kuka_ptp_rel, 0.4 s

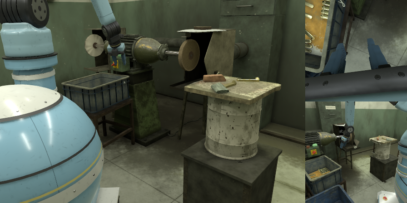R joints 12 48 -17 118 127 18 47, 754 -262 699, 42 -12 -90, -21 -98 3, 46. Camera -789 -436 964, 95 -1 -32, -2 -100 -2

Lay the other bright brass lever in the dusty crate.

PTP_REL {A1 5.79, A2 -2.60, A3 -1.79, A4 1.25, A5 0.86, A6 -3.04, A7 4.92}
GRIP(50.5)
